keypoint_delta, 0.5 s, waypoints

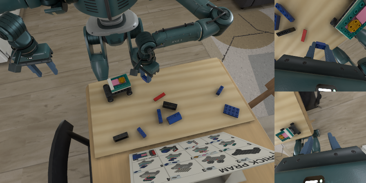R -368 511 393, 0 100 0, -99 0 -16, 50. L 11 640 448, 0 100 0, -69 0 72, 30. Base. Camera 752, -4 86 50, 100 4 0

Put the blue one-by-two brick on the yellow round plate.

R500500500 L414493512519500500479500500 B500500500
